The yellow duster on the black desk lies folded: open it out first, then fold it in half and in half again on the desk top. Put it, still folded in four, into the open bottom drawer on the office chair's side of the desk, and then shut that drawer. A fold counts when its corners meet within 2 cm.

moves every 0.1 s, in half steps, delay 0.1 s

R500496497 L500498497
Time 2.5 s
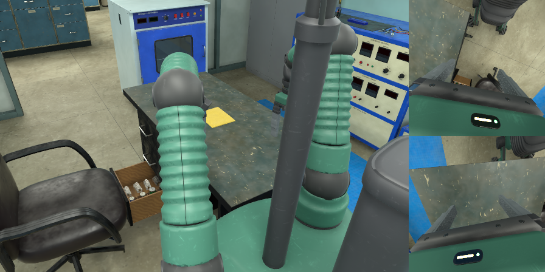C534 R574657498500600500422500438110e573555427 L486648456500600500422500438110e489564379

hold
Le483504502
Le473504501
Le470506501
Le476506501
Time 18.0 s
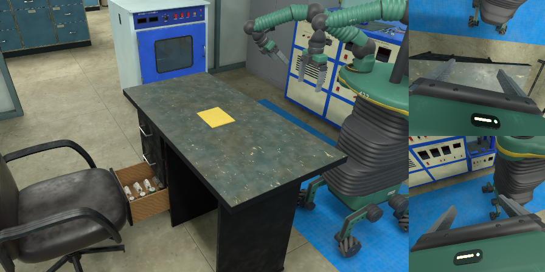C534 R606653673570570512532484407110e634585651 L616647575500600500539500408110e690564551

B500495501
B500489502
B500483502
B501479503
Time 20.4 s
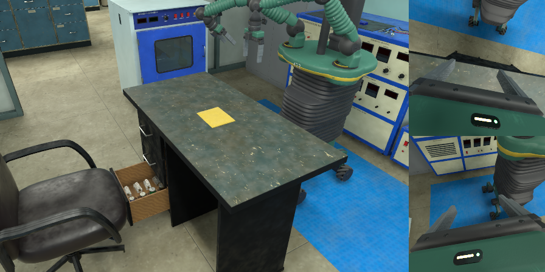C534 R533653768567570522545484412110e566586747 L557647673500600500552500414110e635564656

B504426512
B503427512
B503428512
B504429511
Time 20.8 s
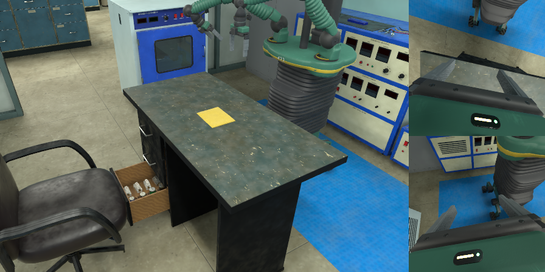C534 R516653787567570525548484414110e546586770 L543647693500600500554500416110e620564682

B504431511
B503433511
B503436511
B503438510
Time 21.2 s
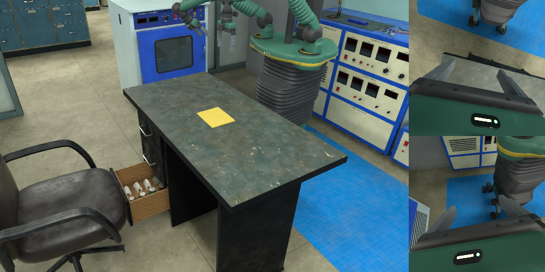C534 R494653809566570527551484416110e528586791 L525647715500600500558500418110e604564705

B503440509
B503443509
B503447509
B502451508
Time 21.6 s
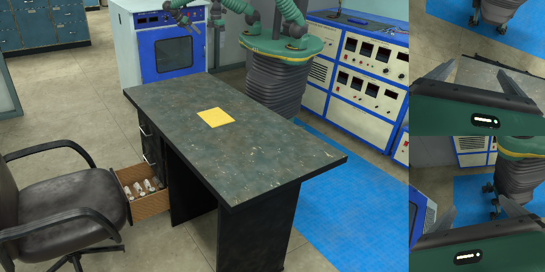C534 R480653822565570529553484417110e512586807 L513647730500600500559500420110e590564724

B502454507
B502458507
B502462506
B502467505
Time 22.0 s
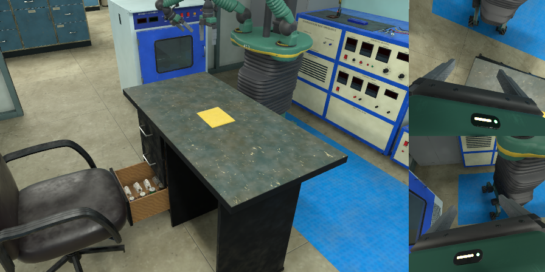C534 R467653834564570530555484418110e499585820 L502647742500600500561500421110e579564738

B501471505
B501476504
B501480503
B501485502
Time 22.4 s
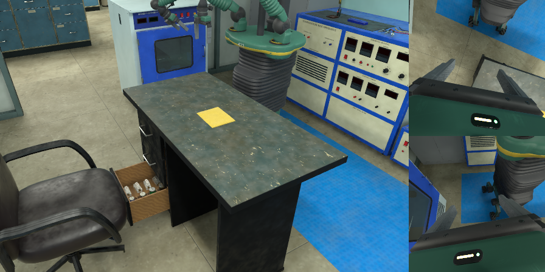C534 R459653841564570531556484419110e492585827 L496647749500600500562500422110e573564746

B500490502
B500495501
hold
hold
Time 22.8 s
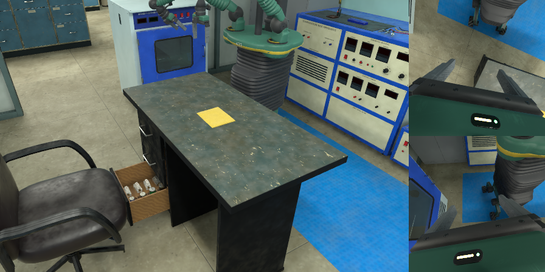C534 R457653842564570531556484419110e490585829 L494647751500600500562500422110e571564748

hold
hold
hold
hold
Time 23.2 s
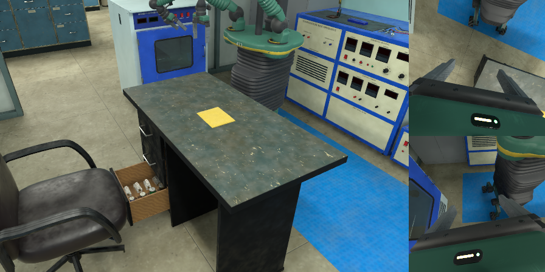C534 R458653842564570531557484419110e490586829 L494647751500600500562500422110e571564748

B501497503
B502492509
B504486516
B506480523
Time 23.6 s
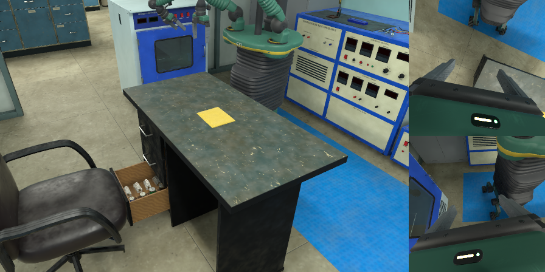C534 R454653840563571533559485420110e486586828 L493647750500600500564500424110e570564749

B508474530
B510469536
B511464541
B513460547
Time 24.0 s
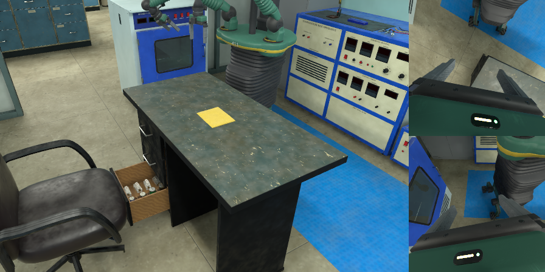C534 R440653832559570539567485427110e473586823 L488647746500600500572500431110e565564754

B515455553
B517451558
B518447561
B519444566
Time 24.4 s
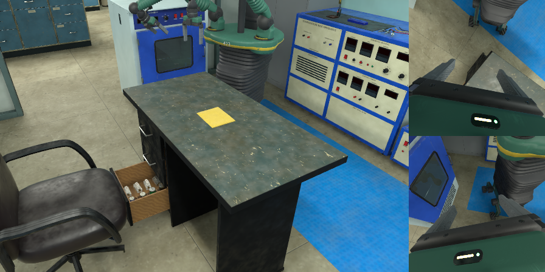C534 R418654816552570549578484440110e454585813 L480647740500600500583500444110e556564761

B520441570
B522438573
B523435576
B524433578
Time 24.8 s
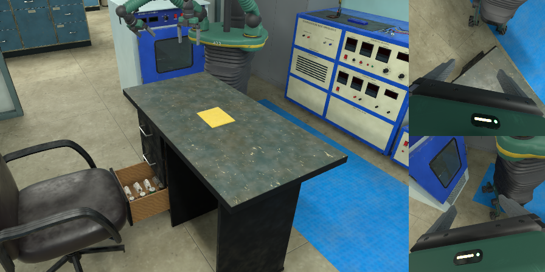C534 R396653790539571559590484459110e431584795 L474647730500600500593500464110e543563767

B524432579
B524432580
B524432581
B525432580
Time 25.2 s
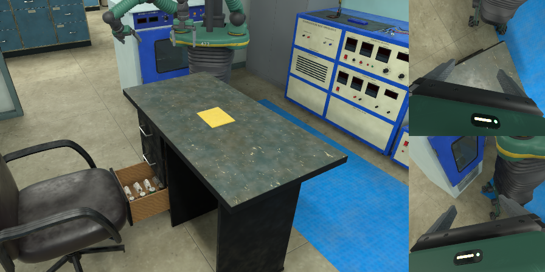C534 R378653757524570567597484482110e412584770 L468647717500600500599500488110e527563770

B525433579
B524434579
B523435576
B522437573
